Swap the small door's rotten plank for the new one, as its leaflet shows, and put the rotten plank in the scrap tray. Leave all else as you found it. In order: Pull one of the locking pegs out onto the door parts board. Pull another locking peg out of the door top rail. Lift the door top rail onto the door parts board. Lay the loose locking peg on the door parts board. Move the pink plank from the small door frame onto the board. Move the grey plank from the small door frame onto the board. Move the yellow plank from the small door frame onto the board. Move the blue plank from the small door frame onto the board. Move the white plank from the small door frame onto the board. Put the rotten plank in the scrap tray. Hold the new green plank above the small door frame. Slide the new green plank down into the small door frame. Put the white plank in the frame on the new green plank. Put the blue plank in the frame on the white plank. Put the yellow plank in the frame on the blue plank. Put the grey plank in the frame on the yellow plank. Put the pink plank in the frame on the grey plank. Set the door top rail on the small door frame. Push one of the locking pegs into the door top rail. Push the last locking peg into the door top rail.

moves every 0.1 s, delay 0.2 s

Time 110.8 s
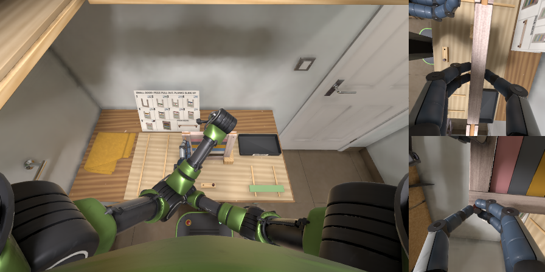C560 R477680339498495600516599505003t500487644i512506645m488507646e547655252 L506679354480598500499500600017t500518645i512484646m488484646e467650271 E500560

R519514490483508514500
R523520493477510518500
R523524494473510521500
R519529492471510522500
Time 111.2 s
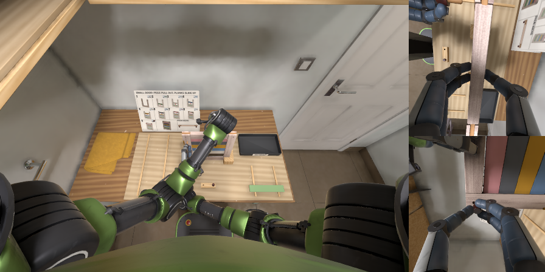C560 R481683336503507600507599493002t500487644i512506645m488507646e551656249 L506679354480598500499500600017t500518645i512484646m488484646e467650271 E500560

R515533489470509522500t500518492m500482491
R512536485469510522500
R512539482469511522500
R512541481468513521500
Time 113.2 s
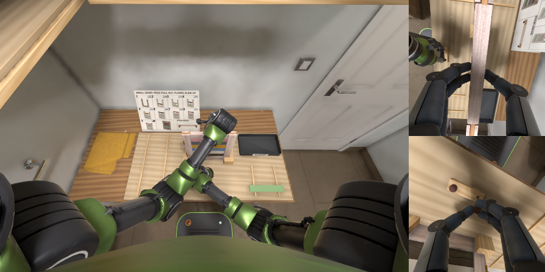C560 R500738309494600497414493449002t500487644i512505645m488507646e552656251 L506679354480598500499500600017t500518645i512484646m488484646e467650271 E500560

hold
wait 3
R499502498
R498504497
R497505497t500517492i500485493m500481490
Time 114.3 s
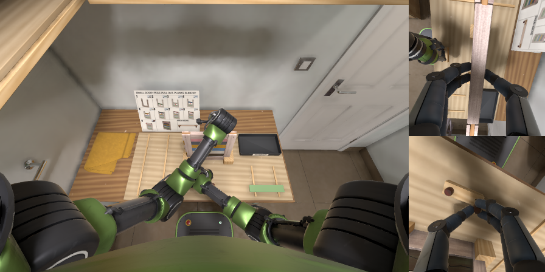C560 R499741309494600497414493449002t500487644i512505645m488507646e551656251 L506679354480598500499500600017t500518645i512484646m488484646e467650271 E500560

R500500499
R500501499
R500503500
R499505500 Lt500490496i500508497m500508497
R499506500
R499506500
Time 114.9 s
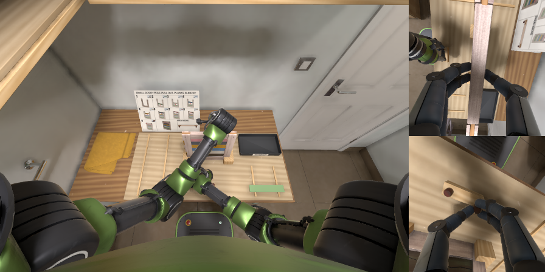C560 R499742309494600496414493449002t500487644i512505645m488507646e551656251 L506679354480598500499500600017t500518645i512484646m488484646e467650271 E500560

R499505499
Lt500489496i500510496m500510496
hold
Lt500488496
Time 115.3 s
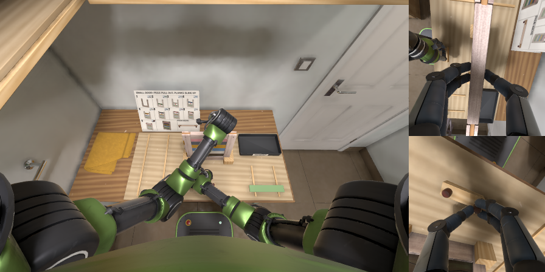C560 R499744309494600496414493449002t500487644i512505645m488507646e550656252 L506679354480598500499500600017t500518645i512483646m488484646e467650271 E500560

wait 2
R500503499 L499493499
R501506499 L499485498
R501509499 L498475498
R500510499t500513495i500489495m500486493 L498466497
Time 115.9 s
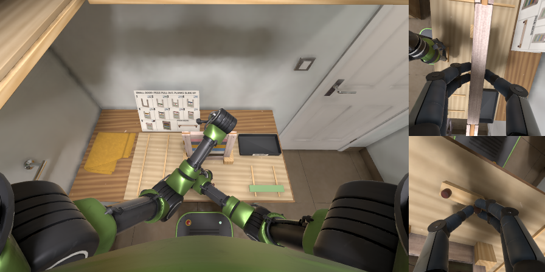C560 R499745309494600496414493449002t500487644i512505645m488507646e550656252 L506678354480598500499500600017t500518645i512484646m488484646e467650271 E500560

Rt500504499i500496499m500495498 L498458498500499500500
R500503499t500499500i500501500m500501500 L496453500
Rt500498500i500502500m500502500 L488454502500498501500
R500499499t500497500i500503500m500503500 L476460505499496501500
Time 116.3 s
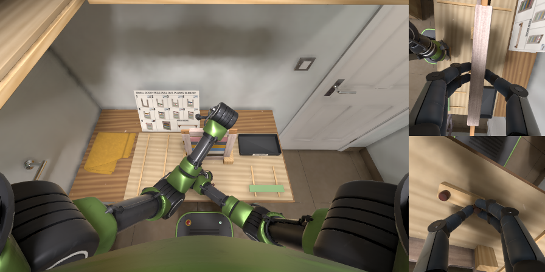C560 R499747309494600496414493449005t500485644i512506646m488508646e549655253 L505665354480598500498500600017t500518645i512484646m488484646e469648274 E500560

R500494499t500496500i500504500m500504500 L455472508499493500500
R500488500i500504500 L436483512499490500500
R501482501499500501500i500503500 L422493514499488500500
R505478503499498502500t500501500i500507500m500505500 L417500514498487500500
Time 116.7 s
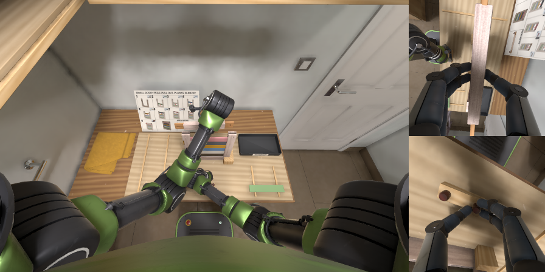C560 R499745309494600496414493449013t500481644i512510646m488512646e549655252 L492656356480598497491501600017t500518645i512484646m488484646e467647278 E500560

R516478507497495503500i500507500m500505500 L415504515498486500500
R529480513495492505500t500501501i500506501 L415505515498486500500
R542482516495489506500t500499501 L415504515499486500500
R550482518496487507500m500502501 L416504514499486500500
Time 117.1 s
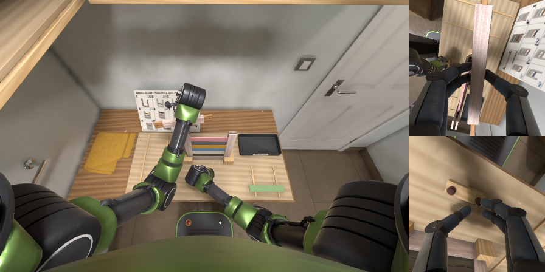C560 R503740311491599493416489446017t500482644i512516646m488516646e554656249 L470657360481598493479503598017t500518645i512484646m488484646e459649279 E500560

R556481516498486506500 L416508514499486500500
R560480513500485505500m500501500 L418515515499487501500
R563478512502485503500 L426530514499490501500
R565476511504485501500 L437547513499492501500
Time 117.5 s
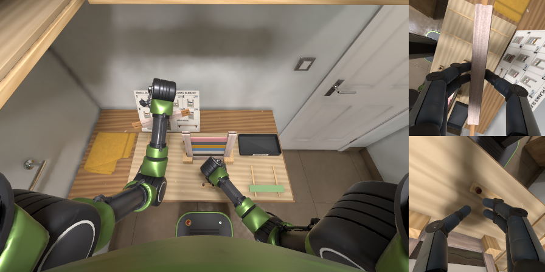C560 R518734316485598487426481436020t500481645i512518647m488518647e560656242 L444660365483598489464505593017t500518645i512484646m488484646e451649281 E500560

R565474510506485499500 L455564510
R565473509507485497500 L472576508500499500500
R566471506508485495500 L485582507
R566469503509486493500 L491584508501503500500
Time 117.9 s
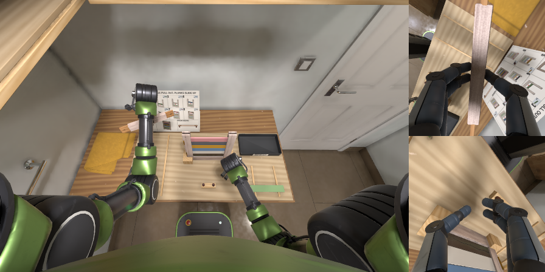C560 R541726321487599490439484423020t500481645i512518647m488518646e562655232 L427679369484598486458506591017t500518645i512484646m488484646e446650279 E500560

R563470499509488491500 L493586508
R556472497508491491500 L492588507501503500500
R544478496506493492500 L492588506501503500500
R531484497504496493500 L491586506501503500500
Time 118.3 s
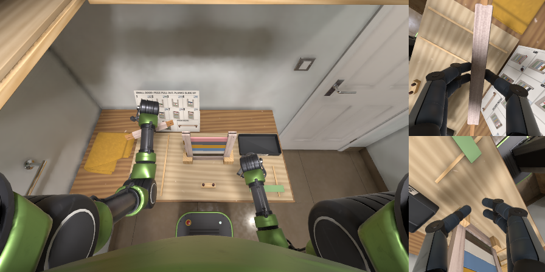C560 R557718322494600497447494415020t500481645i512518647m488518646e559653223 L424702371484598486460506591017t500518645i512484646m488484646e445650277 E500560

R518490498 L492580506502503500500
L492572506502503500500
L494563504
L496555501501503500500
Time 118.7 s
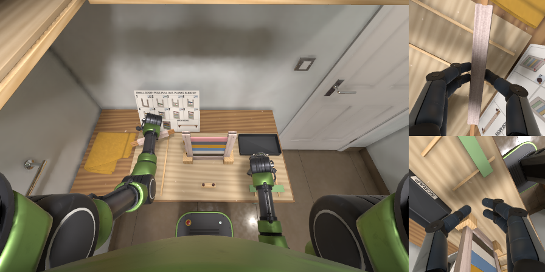C560 R566714321500600500450500413020t500481645i512518647m488518646e557652220 L420730374483598487463506593017t500518645i512484646m488484646e444648281 E500560

L499546499
L501537499
L502529499
L502522498
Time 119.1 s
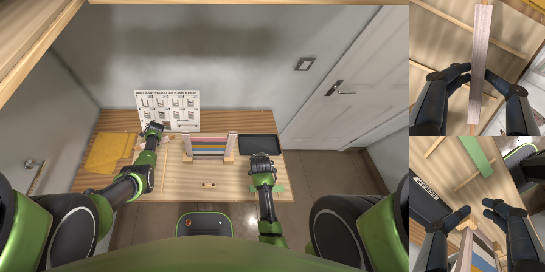C560 R566714321500600500450500413020t500481645i512518647m488518646e557652220 L419743374483598487464506593017t500518645i512484646m488484646e442644290 E500560

R500500499 L502514498
hold
hold
hold
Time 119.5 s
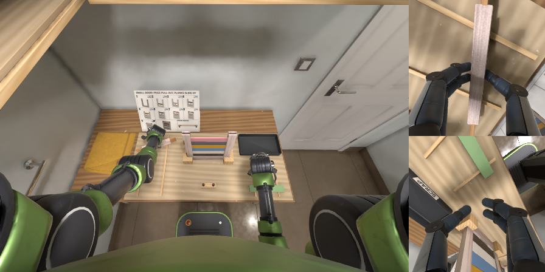C560 R566714321500600500450500413020t500481645i512518647m488518646e557652220 L420749374483598488465505593017t500518645i512484646m488484646e442641296 E500560

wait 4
R501500500 L501499499
hold
hold
hold
Lt500490496i500507498m500507498
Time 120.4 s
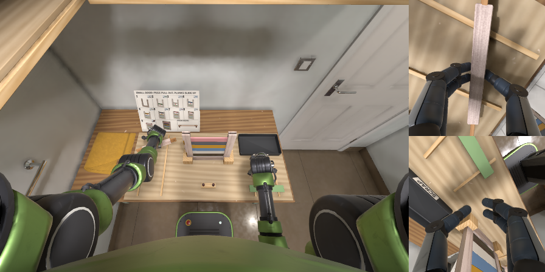C560 R566714321500600500450500413020t500481645i512518647m488518646e557652220 L420749374483598488465505593017t500518645i512484646m488484646e442640296 E500560

Lt500497499i500502499m500502499
L501498499t500501500i500499500m500499500
Lt500502500i500498500m500498500
Lt500503500i500497500m500497500
Lt500504500i500496500m500496500
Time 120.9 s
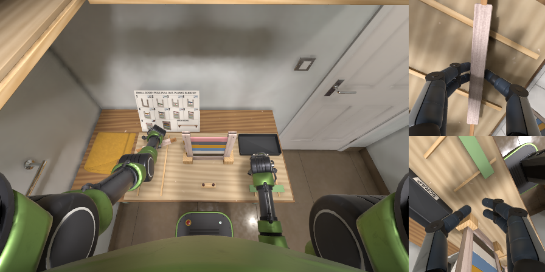C560 R566714321500600500450500413020t500481645i512518647m488518646e557652220 L420749374483598488465505593020t500519645i512482646m488482646e442640296 E500560

Lt500505500i500495500m500495500
L500499499
Lt500503500m500497500
Li500498501
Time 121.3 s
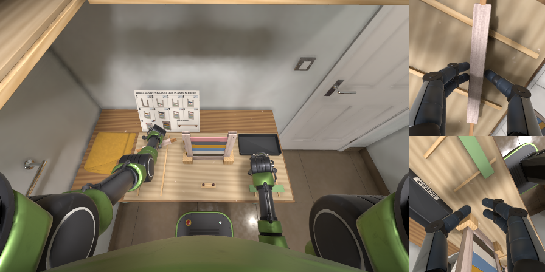C560 R566714321500600500450500413020t500481645i512518647m488518646e557652220 L420749374483598488465505593029t500524645i512477646m488478646e442641296 E500560

Lm500499501
hold
L500498499
L500493500
L501487499
L501477499
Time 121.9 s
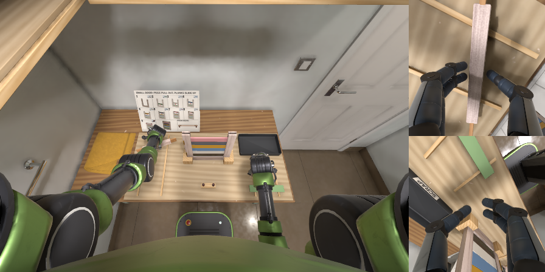C560 R566714321500600500450500413020t500481645i512518647m488518646e557652220 L420748374483598488465505593034t500526645i512475647m488475647e442641296 E500560

L501468497
L502458496
L505452492
L512452483
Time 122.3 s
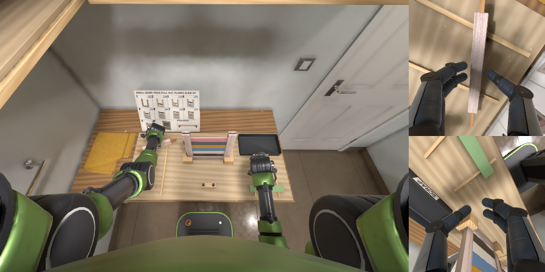C560 R566714321500600500450500413020t500481645i512518647m488518646e557652220 L420741374483598488465505593034t500526645i512475647m488475647e443646287 E500560

L520456473t500497501i500505500m500505500
L528461461t500496501i500506500m500506500
L535465452t500496501i500506500m500506500
L541466443499500500500t500494500i500505500m500504500
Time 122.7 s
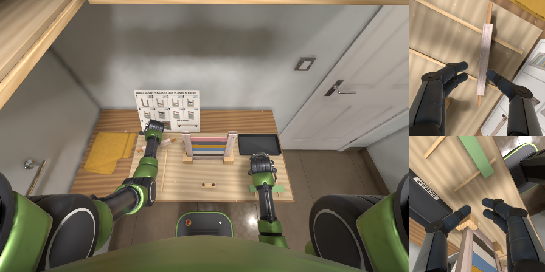C560 R566714321500600500450500413020t500481645i512518647m488518646e557652220 L426726366483598489465505594027t500523646i512479647m488480647e445651274 E500560

L545466438t500493498i500505499m500505499
L548464436498499500500t500497500i500502500m500501500
L550462437
L551461437498500500500
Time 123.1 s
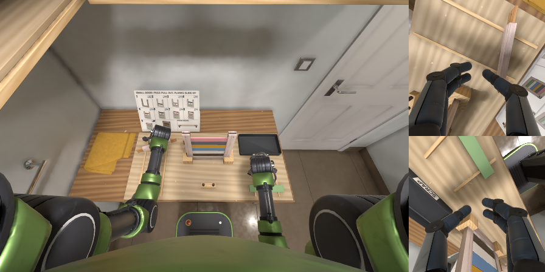C560 R566714322500600500450500413020t500481645i512518647m488518646e557652220 L440715349483598488465505593017t500518645i512483647m488483647e447655255 E500560

L552460439498501500500
L555460447498503500500
L561459460499506500500
L568457476499509499500
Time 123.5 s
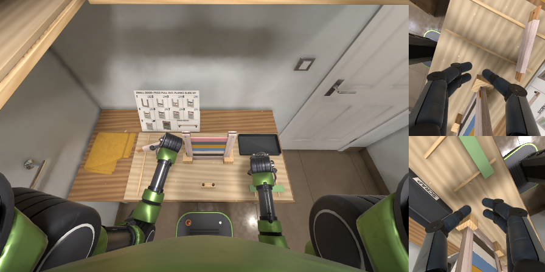C560 R566714322500600500450500413020t500481645i512518647m488518646e557652221 L457703332482598487467506594018t500518646i512483647m488483647e445656242 E500560

L574456489499512499500
L576455498499514499500
L576455502499515500500
L576454505499515500500
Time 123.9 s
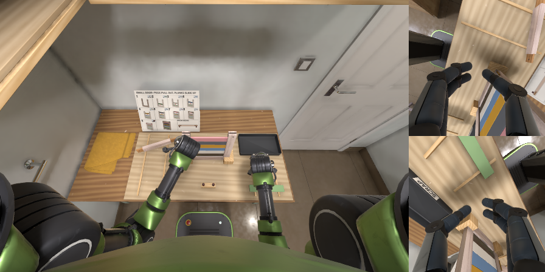C560 R566714322500600500450500413020t500481645i512518647m488518646e557652221 L478690329481598490479506597018t500518646i512483647m488483647e447656245 E500560

L574455507499514500500
L565461516499513499500
L553469527499510499500
L535480544500507499500
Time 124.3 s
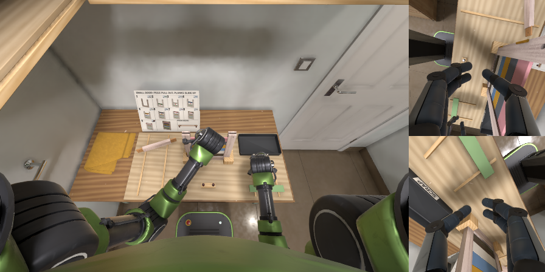C560 R566714322500600500450500413020t500481645i512518647m488518646e557652221 L498678331479597492492507599018t500518646i512483647m488483647e458654258 E500560

L520490556500504499500
L508500557
L502508549
L500513532
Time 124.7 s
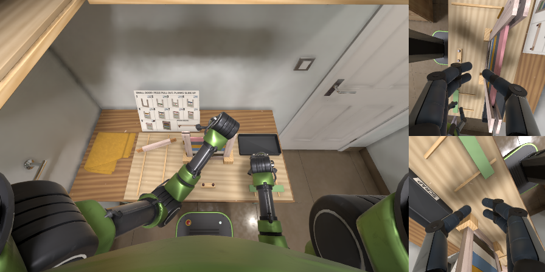C560 R566714322500600500450500413020t500481645i512518647m488518646e556652221 L506674346479597492498508600018t500518646i512483647m488483647e467650271 E500560

L498515517
L498512506
hold
L499503499
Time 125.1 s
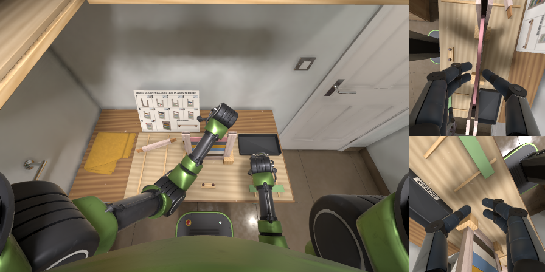C560 R566714321500600500450500413020t500481645i512518647m488518646e557652220 L506678354479598492498508600018t500518646i512483647m488483647e469648275 E500560

hold
hold
hold
hold
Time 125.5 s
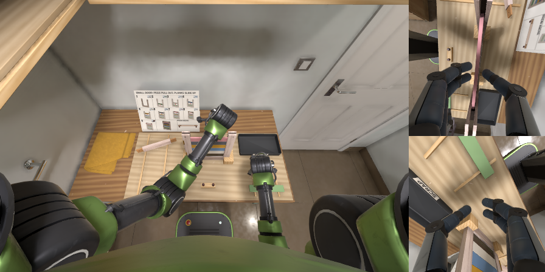C560 R566714322500600500450500413020t500481645i512518647m488518646e557652220 L506679354479598492498507600018t500518646i512483647m488483647e469648275 E500560

hold
L498499498
hold
hold
hold
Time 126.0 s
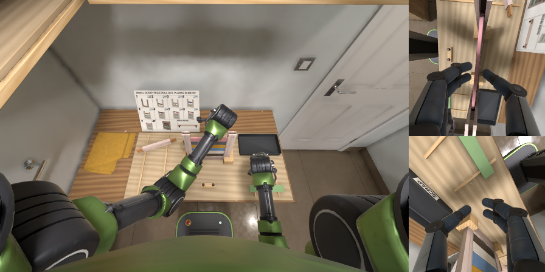C560 R566714322500600500450500413020t500481645i512518647m488518646e557652220 L506679354479598493498507600018t500518646i512483647m488483647e468648274 E500560

hold
L499503499
L499508499
L499516498
L499522498
L499522497
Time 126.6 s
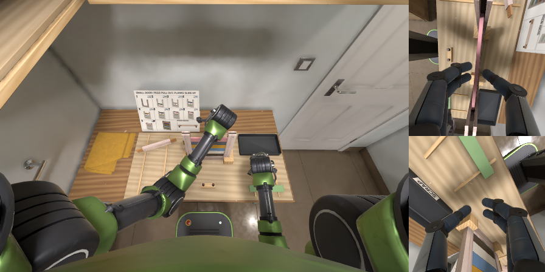C560 R566714322500600500450500413020t500481645i512518647m488518646e557652220 L506680354479598492498507600018t500518646i512483647m488483647e468649274 E500560

L500518497t500494500i500505500m500505500
L500511498i500506500m500506500
Lt500494500i500506500m500506500
Lt500496498i500503499m500503499
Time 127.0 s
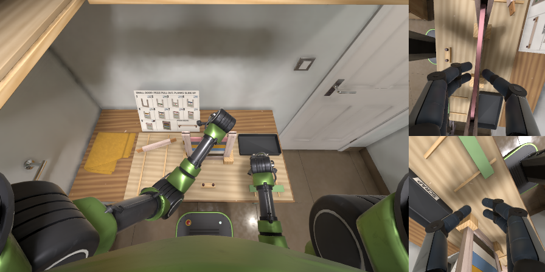C560 R566714322500600500450500413020t500481645i512518647m488518646e557652220 L506687354479598492498507600011t500514646i512486647m488486647e467649273 E500560

L500499499t500491496i500507497m500507497
L499492499t500499500i500502500m500501500
L499483499i500501500
L500467499t500496499i500503499m500503499
